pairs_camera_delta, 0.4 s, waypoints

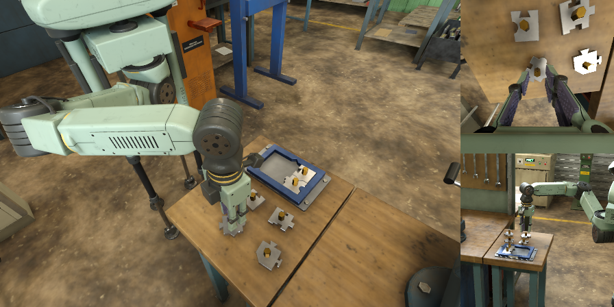R 2 134 520, 7 69 72, 60 55 -59, 30. Base. Camera 523, -7 -69 -72

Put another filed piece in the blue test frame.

position x=+1 y=+16 z=+18 rotation rx=+0.0 ry=-0.1 rz=+0.0 | base forward=+0 left=+0 turn_left=+0.0
